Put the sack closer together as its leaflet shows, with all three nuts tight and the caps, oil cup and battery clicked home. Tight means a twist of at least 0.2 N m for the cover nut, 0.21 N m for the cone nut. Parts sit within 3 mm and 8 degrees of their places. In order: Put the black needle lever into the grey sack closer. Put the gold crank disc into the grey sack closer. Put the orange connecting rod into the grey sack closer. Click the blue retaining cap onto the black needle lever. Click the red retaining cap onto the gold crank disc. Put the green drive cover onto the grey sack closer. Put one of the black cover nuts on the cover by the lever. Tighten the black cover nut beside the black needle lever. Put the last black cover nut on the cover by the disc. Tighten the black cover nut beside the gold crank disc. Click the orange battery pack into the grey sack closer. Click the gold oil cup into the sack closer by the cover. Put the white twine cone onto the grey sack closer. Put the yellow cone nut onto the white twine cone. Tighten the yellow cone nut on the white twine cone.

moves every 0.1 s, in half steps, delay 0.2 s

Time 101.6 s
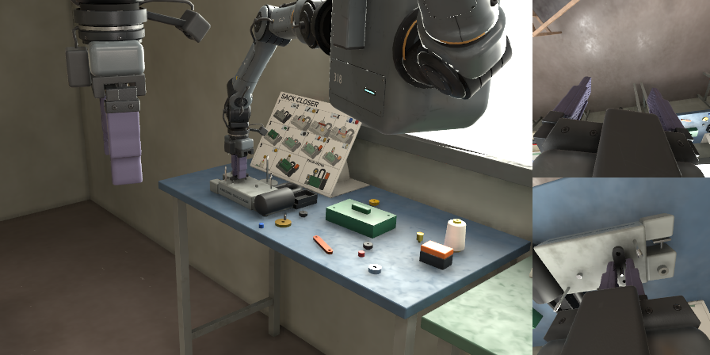C520 R478670716501600499437501578017e506545666 L463556401500600500469500595094e536485410

R498506501
hold
hold
R500500500
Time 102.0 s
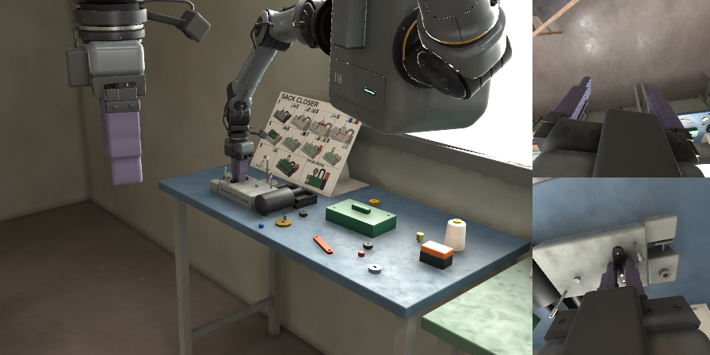C520 R478672716501600499437501578017e506548665 L463556401500600500469500595094e536485410

hold
R500500500500500500540
R500500500500500500540
R500500500500500500540
R500500500500500500540
R500500500500500500540
R500500500500500500536
hold
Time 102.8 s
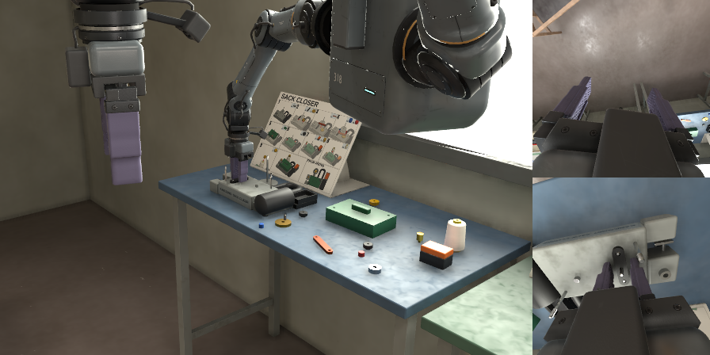C520 R477672716501600499437501578037e506548665 L463556401500600500469500595094e536485410

hold
hold
hold
hold
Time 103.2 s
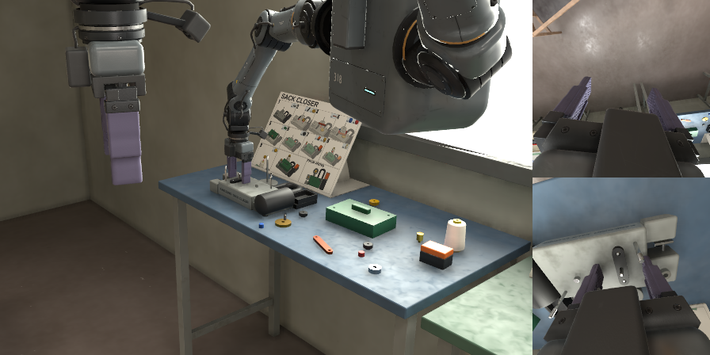C520 R478672716501600499437501578066e506548665 L463556401500600500469500595094e536485410

hold
R500478500
R502454499
R503432498500498500500
R509432483500494500500
R526454456500488500500
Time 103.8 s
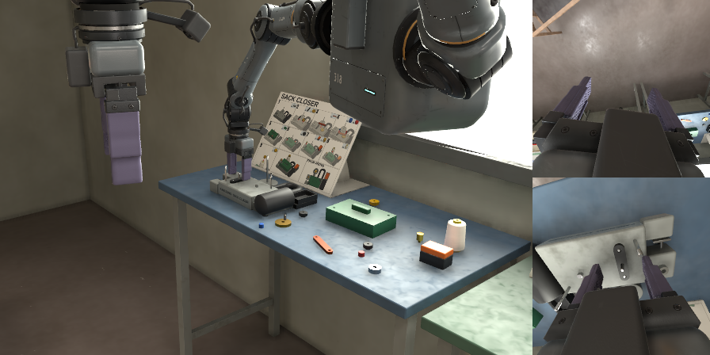C520 R478667715501600499437501578066e506542666 L463556401500600500469500595094e536485410

R543482429497484500500
R557504414497480500500
R560514408500478500500
R557518405500476500500
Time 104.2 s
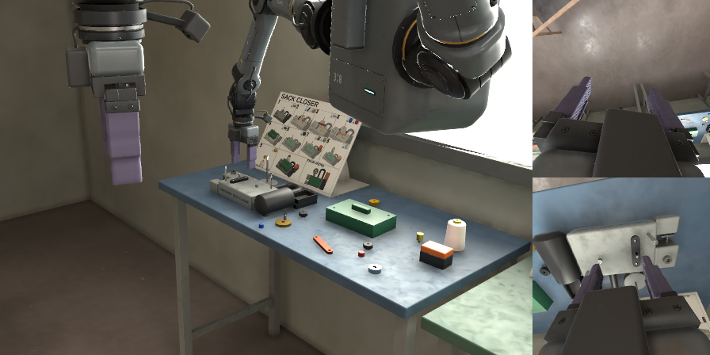C520 R483657706501600499431501572066e505524665 L463556401500600500469500595094e536485410

R555518405499474498500
R556518407499474498500
R559520407500474500500
R561520410500476500500
